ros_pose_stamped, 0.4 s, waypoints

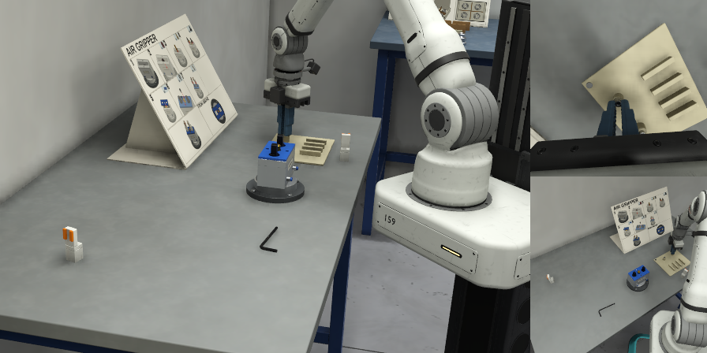R 48 -535 37, 0 0 -100, -19 98 0, 8. Base. Camera 1235 954 681, -56 -74 -37, -80 59 4
pose: {position: {x: 0.0482, y: -0.5352, z: 0.0371}, orientation: {x: -0.094, y: 0.996, z: -0.001, w: 0.000}}
gripper: {position: 0.0077}
base: {forward: 0.0000, left: 0.0000, turn_left: 0.000}

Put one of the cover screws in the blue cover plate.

pose: {position: {x: 0.0511, y: -0.5312, z: 0.0621}, orientation: {x: -0.094, y: 0.996, z: -0.001, w: 0.000}}
gripper: {position: 0.0000}
base: {forward: -0.0002, left: -0.0001, turn_left: 0.001}
